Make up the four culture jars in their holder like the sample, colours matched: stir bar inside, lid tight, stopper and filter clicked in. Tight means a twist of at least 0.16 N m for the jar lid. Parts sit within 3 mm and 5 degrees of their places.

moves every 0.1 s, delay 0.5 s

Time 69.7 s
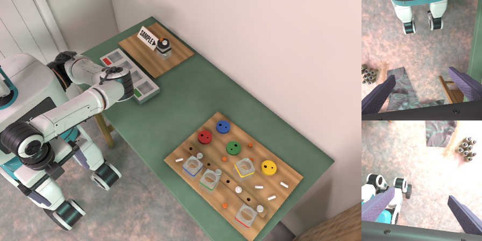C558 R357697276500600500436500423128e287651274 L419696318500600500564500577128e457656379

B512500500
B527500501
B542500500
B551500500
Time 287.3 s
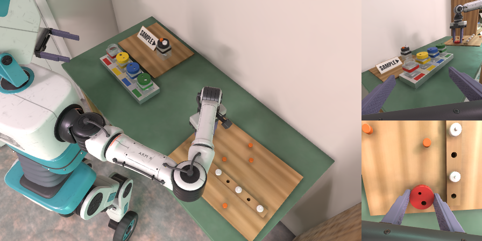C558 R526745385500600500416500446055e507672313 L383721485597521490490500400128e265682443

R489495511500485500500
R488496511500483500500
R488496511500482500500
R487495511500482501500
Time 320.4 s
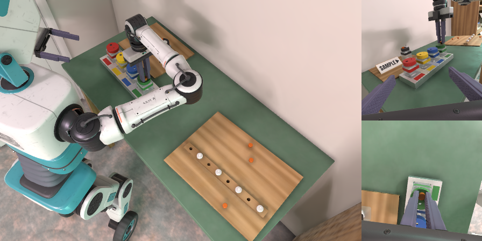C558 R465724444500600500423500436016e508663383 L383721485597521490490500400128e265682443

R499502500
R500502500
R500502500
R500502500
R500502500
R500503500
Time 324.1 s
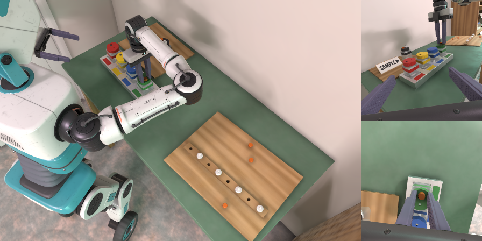C558 R464726444500600500423500436026e508664383 L383721485597521490490500400128e265682443

R524501485500500500504
R532504479
R538505475e512504461
R541506473e510504459
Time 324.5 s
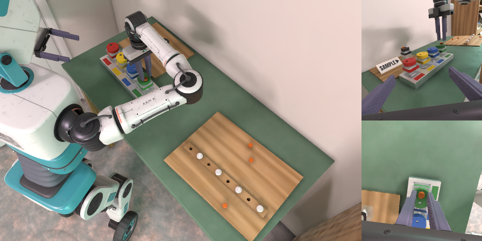C558 R467720443500600500423500436026e508662381 L383721485597521490490500400128e265682443

R541507473499500500505e507506461
R540508472e505507462
R540507473
R540507473
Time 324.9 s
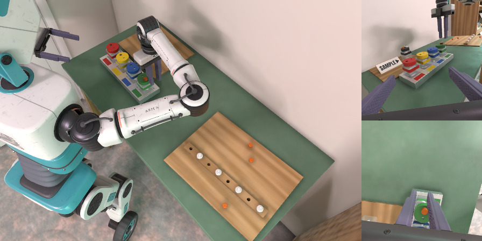C558 R478721435500600501423500436026e512663372 L383721485597521490490500400128e265682443

R540507474
R541505474
R542505474500500500503
R542506474
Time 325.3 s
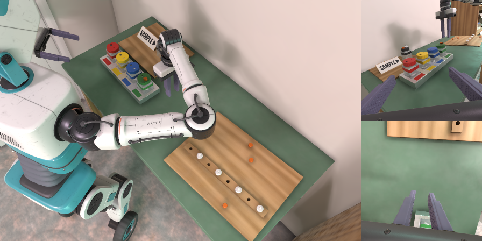C558 R496724424500600500423500436031e516666354 L383721485597521490490500400128e265682443

R541506474
R540506473500500499496
R539506473
R540507473
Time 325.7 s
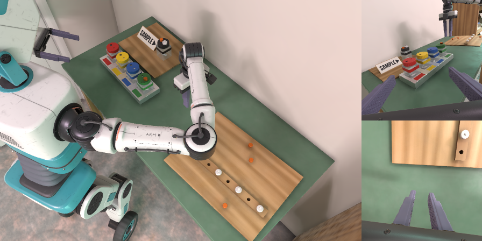C558 R516727411499600500423500436031e515669336 L383721485597521490490500400128e265681443

R542508473500500499508
R542509473
R541508473
R540506474
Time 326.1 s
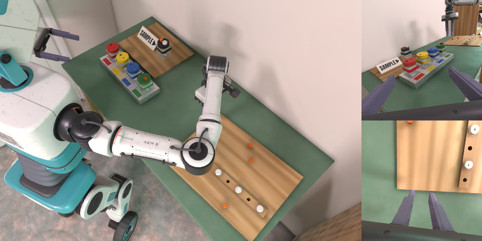C558 R532729400499600500423500436034e513670329 L383721485597521490490500400128e265681443

R539505475
R535506479
R528509483
R520514489499500499500
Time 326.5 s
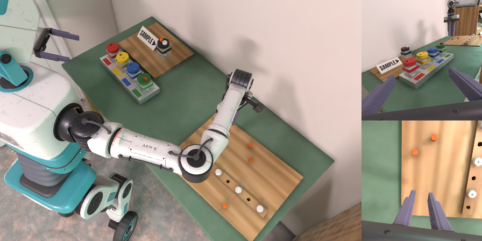C558 R552733387499600500423500436032e512671324 L383721485597521490490500400128e265681443

R513517493
R506515497
R502510500
R500507501
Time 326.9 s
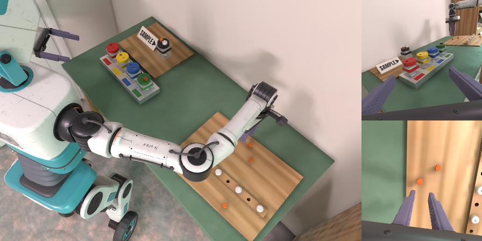C558 R567736378499600501423500436032e513671326 L383721485597521490490500400128e265681443

R499505501
R499505501
R500505500
R501505500
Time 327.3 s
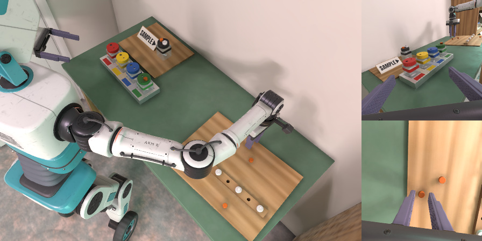C558 R571742376500600500423500436032e513672328 L383721485597521490490500400128e265681443

R500505500
hold
R500501499
hold
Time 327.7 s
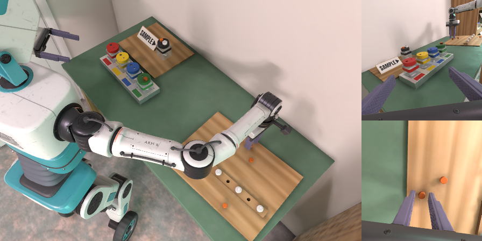C558 R570744376500600500423500436032e513672328 L383721485597521490490500400128e265681443

R500500500
hold
hold
R500501500500500500492
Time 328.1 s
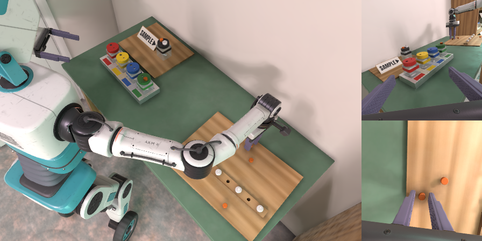C558 R570746376500600500423500436032e513672328 L383721485597521490490500400128e265681443

hold
hold
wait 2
R500500500500500500492
hold
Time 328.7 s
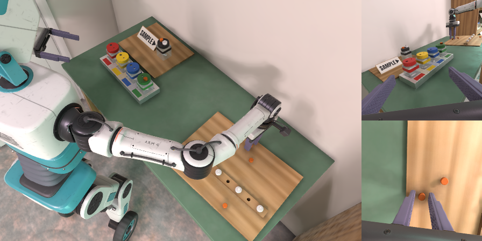C558 R570746376500600500423500436032e513673328 L383721485597521490490500400128e265681443

R500500500500500500493
hold
R500500500500500500493
hold
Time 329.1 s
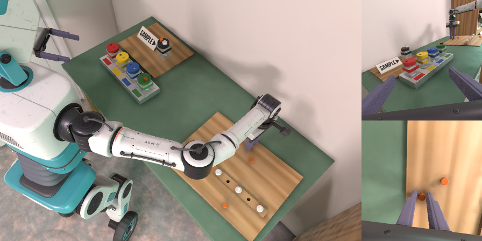C558 R570746376500600500423500436016e513673328 L383721485597521490490500400128e265681443

hold
R500492501
R499483502
R496478503
R492477505
R483482510
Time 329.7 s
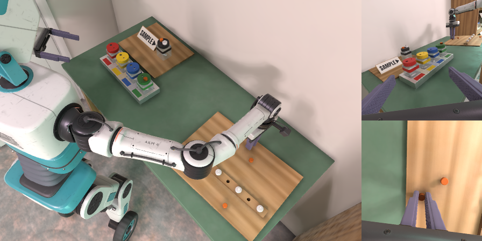C558 R570746376500600500423500436016e513673328 L383721485597521490490500400128e265681443

R474488515
R465491519
R459491521
R456491522
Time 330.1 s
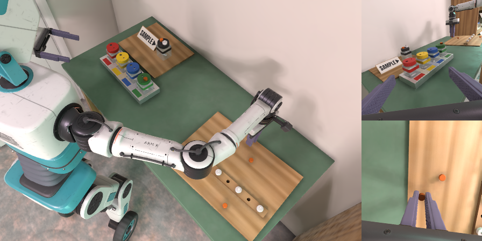C558 R569739377500600500423500436016e513672327 L383721485597521490490500400128e265681443

R456491523
R456491525
R456491526
R456493526
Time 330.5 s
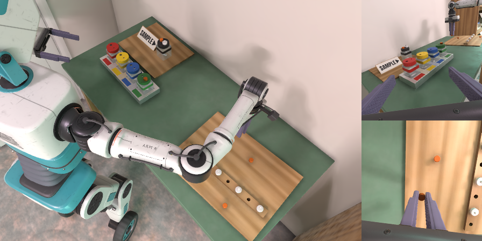C558 R557733384501600500423501436016e512671324 L383721485597521490490500400128e265681443

R456494526
R456494526
R457493527e505497523 Le500501500
R457492527e505495526
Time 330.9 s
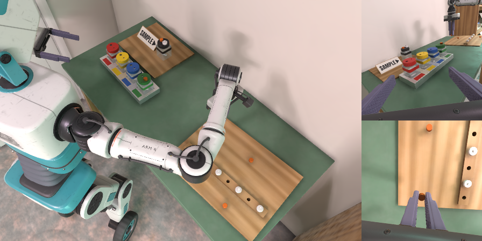C558 R537729394501600500423501436016e512671324 L383721485597521490490500400128e265681443

R457491527
R457492526
R457493526
R457493528
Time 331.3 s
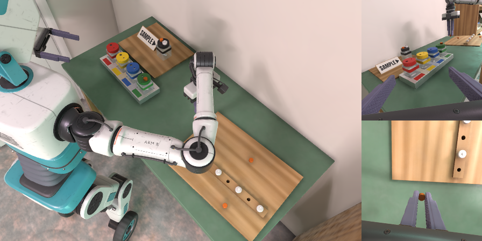C558 R518726406501600500423500436016e514671330 L383721485597521490490500400128e265681443

R458493530
R459495532
R461496534
R462497534e488493545
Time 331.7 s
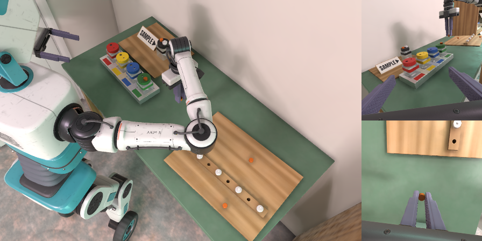C558 R499723417501600500423500436016e516669343 L383721485597521490490500400128e265681443

R463499535
R464500537
R466501538
R467500538
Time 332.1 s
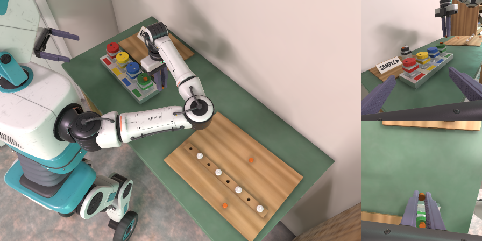C558 R481720430500600499423500436016e515668363 L383721485597521490490500400128e265681443

R468498537
R472498533
R477499526
R485503517
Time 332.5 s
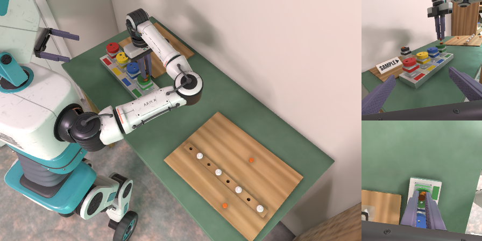C558 R465719446500600499423499436016e508666383 L383721485597521490490500400128e265682443

R491506510
R496507504
R499505501
R500503500
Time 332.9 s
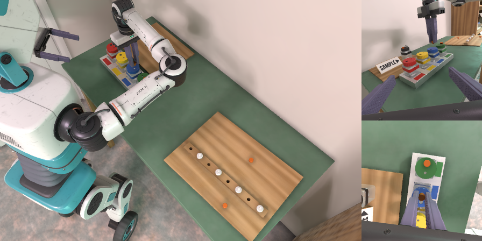C558 R450719462500600499423499436016e494664403 L383721485597521490490500400128e265682443

R500503499
hold
R499502500
R499503501
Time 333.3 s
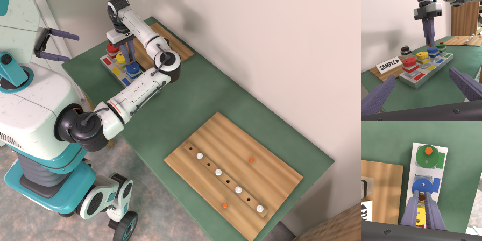C558 R448721465500600500423500436016e492665405 L383721485597521490490500400128e265682443

R500504500
hold
hold
hold
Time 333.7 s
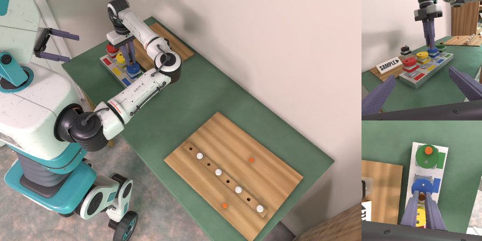C558 R448722464500600500423500436016e492666405 L383721485597521490490500400128e265682443

R500500501
hold
R499501500
hold
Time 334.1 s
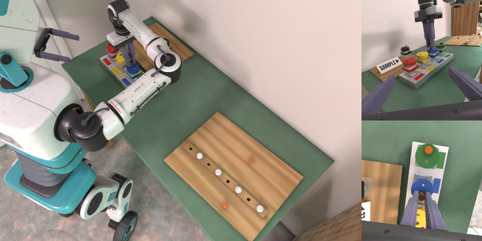C558 R448723464500600500423500436016e492666405 L383721485597521490490500400128e265682443

R500501500
hold
R500501500
R500501500
hold
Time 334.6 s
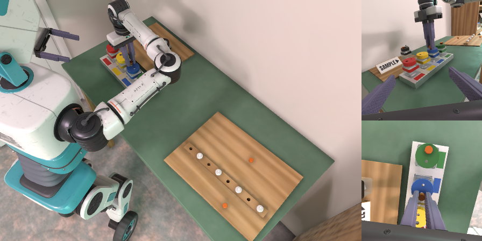C558 R447724465500600500423500436016e492667405 L383721485597521490490500400128e265682443

hold
hold
R501500500
hold
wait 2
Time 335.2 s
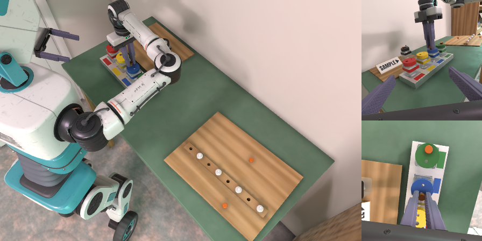C558 R448724465500600500423500436016e492667405 L383721485597521490490500400128e265682443

hold
R500501500
hold
R500502500
R500502500
R500502499
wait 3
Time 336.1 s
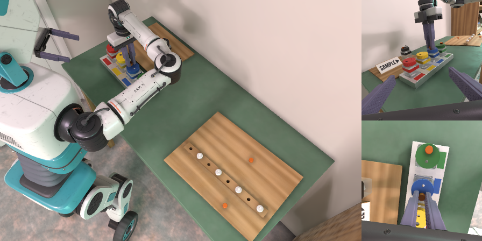C558 R448724465500600500423500436016e492667405 L383721485597521490490500400128e265682443

R500501500
R500502500
R500504501
R500504501
R500504500
R500504500
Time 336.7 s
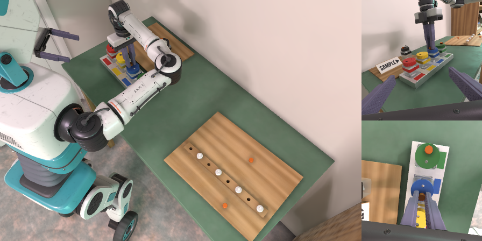C558 R448725464500600500423500436016e492667405 L383721485597521490490500400128e265682443

R500505500
R500507500
hold
hold
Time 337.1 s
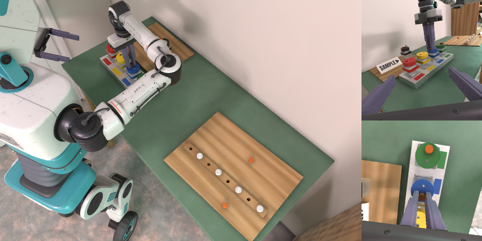C558 R448726465500600500423500436016e492668405 L383721485597521490490500400128e265682443

R500505500
R500503500
R500502499
R500500499
R500499500
R500497501
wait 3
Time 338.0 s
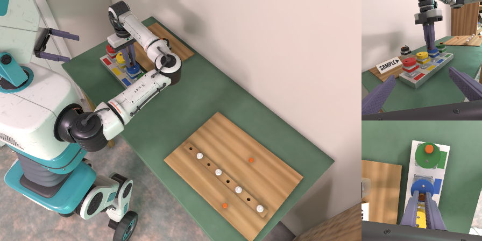C558 R447726465500600500423500436016e492668405 L383721485597521490490500400128e265682443

R500501500
R500502500
R501502500
R501502500500500500514
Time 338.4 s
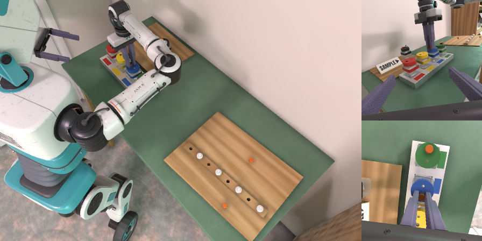C558 R448725465500600500423500436016e492668405 L383721485597521490490500400128e265682443

R500501500500500500510
hold
hold
hold
hold
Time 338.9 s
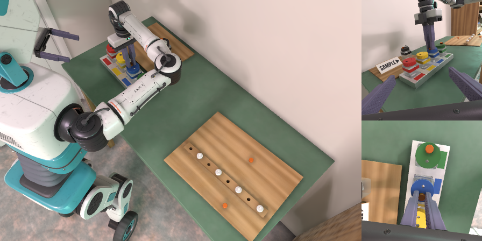C558 R448726465500600500423500436016e492668405 L383721485597521490490500400128e265682443

hold
hold
R501493499
R502485499
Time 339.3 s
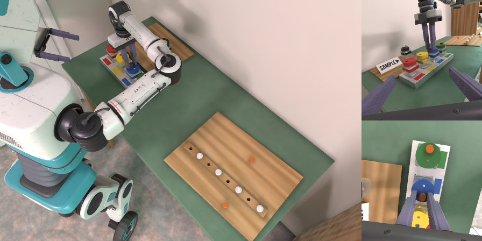C558 R448726465500600500423500436026e492668405 L383721485597521490490500400128e265682443

R503483497
R505486492
R511492485
R518497479500500500505
R526500471
R531501465
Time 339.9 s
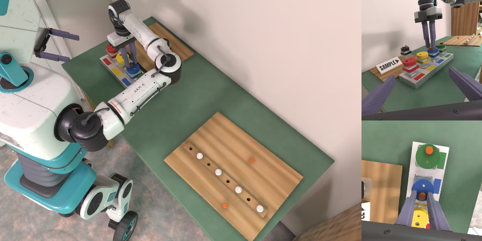C558 R448723465500600500423500436026e492666405 L383721485597521490490500400128e265682443

R534502462
R535502461
R535501463e520499455
R534501465
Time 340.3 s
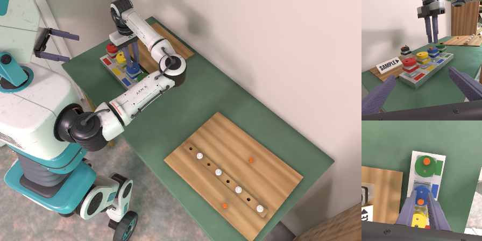C558 R454719457500600500423500436029e500665396 L383721485597521490490500400128e265682443

R535501467499500500503
R536502467
R538504467
R539505468500500500496
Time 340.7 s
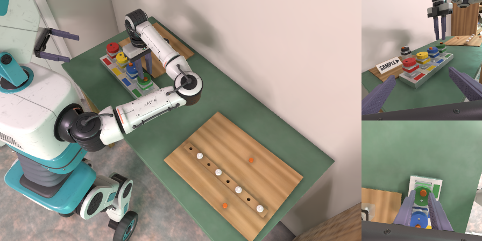C558 R469720441500600501423500436031e511667376 L383721485597521490490500400128e265682443

R538507469
R538508470
R539507470
R540505470
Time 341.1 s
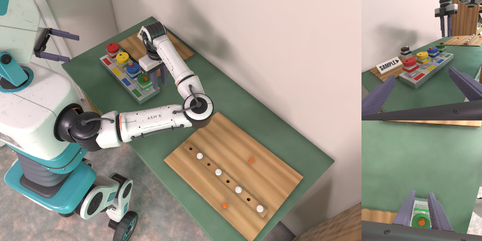C558 R483720428500600500423500436034e515668361 L383721485597521490490500400128e265682443

R540506468
R540507467
R540508467
R539508468499500499504
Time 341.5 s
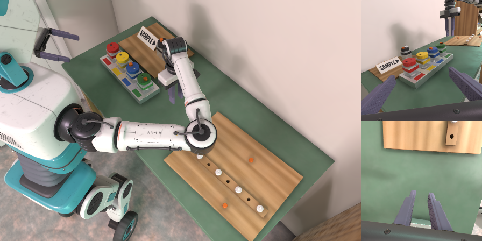C558 R500723414499600501423500436030e516670341 L383721485597521490490500400128e265682443

R538507470
R538505472
R540505472
R541507471500500500497
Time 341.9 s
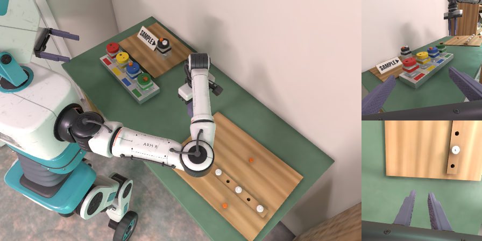C558 R520726399499600501423500436030e512671323 L383721485597521490490500400128e265682443

R539508470
R537507469
R537506468
R538506469
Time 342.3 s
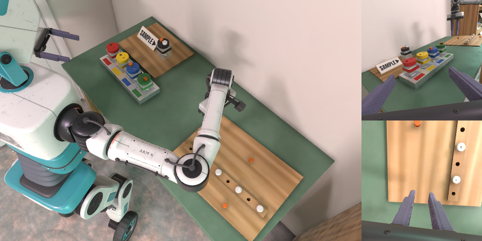C558 R534729387500600500423500436034e509671317 L383721485597521490490500400128e265682443

R534507475
R527509481
R518514487499500499504
R511518492
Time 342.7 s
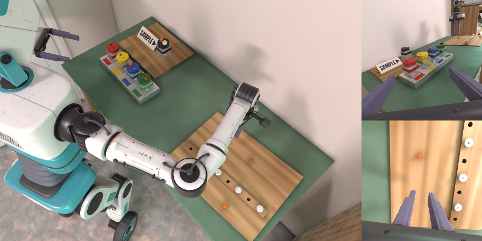C558 R552732374499600500424499436031e508670314 L383721485597521490490500400128e265682443

R505516496
R502512499
R500508499500501499497
R500506499
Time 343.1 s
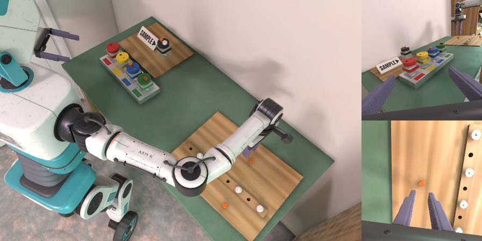C558 R566735363499600500424499436031e508670315 L383721485597521490490500400128e265682443

R500505500
R499505500
R499505500
R500505500
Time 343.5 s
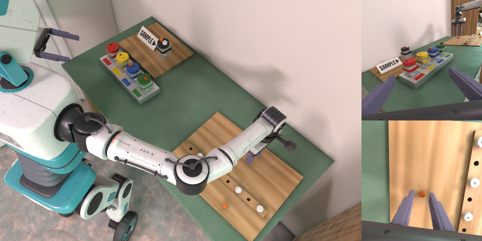C558 R569742360499600500423499436035e509671316 L383721485597521490490500400128e265682443

hold
hold
hold
R500500500
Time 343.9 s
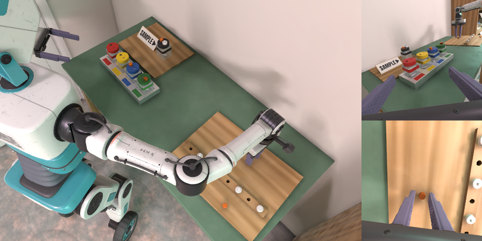C558 R569744360500600500423500436032e509671316 L383721485597521490490500400128e265682443

R499501500500500500492
hold
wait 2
R500500500500500500492
hold
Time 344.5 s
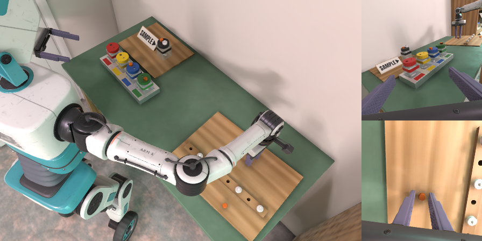C558 R569746360500600500423500436032e509671316 L383721485597521490490500400128e265682443

R500500500500500500492
hold
hold
hold
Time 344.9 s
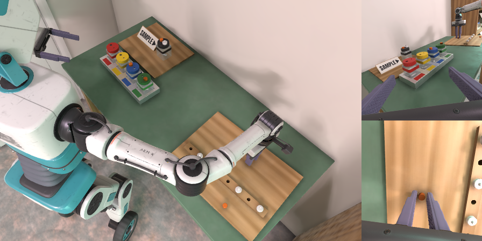C558 R569746360500600500423500436024e509671316 L383721485597521490490500400128e265682443

R500493500500500500493
R500485501
R497478502
R493476505
R487481511
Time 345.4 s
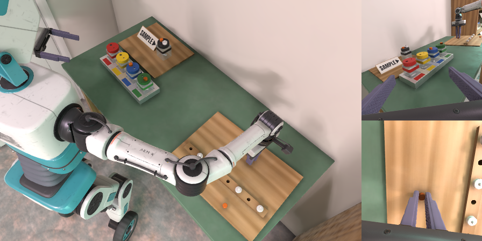C558 R569746360500600500423500436016e509671316 L383721485597521490490500400128e265682443

R480488516
R471491523
R463492529
R461493531
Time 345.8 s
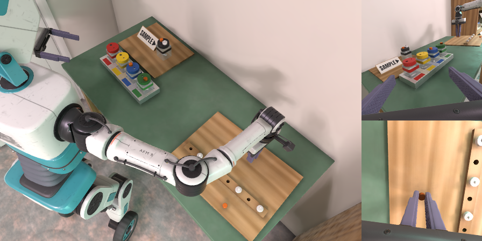C558 R568739361500600500423500436015e508670315 L383721485597521490490500400128e265682443

R461494531
R460493530
R460492529
R459492529
